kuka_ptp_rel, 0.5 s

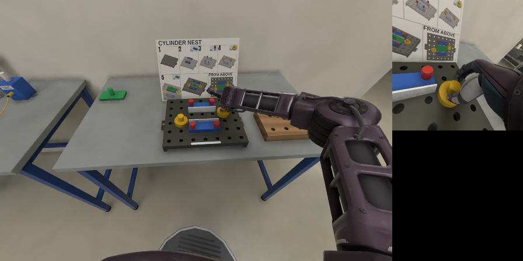R joints 91 17 -108 79 -135 62 -65, 655 -11 82, 25 24 -94, 88 -46 12, 37, tips 13 14 104, 20 64 105, 5 64 105, -9 35 53, -18 33 48. Torso joints 651. Base. Camera 128 14 518, 63 13 -76, 20 -98 0

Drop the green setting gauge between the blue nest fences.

PTP_REL {A1 8.49, A2 6.92, A3 -1.67, A4 18.90, A5 2.64, A6 7.78, A7 6.63}
SET_ring({ring_x 0.1, ring_y 0.1, ring_z 1.1})
SET_little({little_x 0.1, little_y -0.8, little_z 1.2})
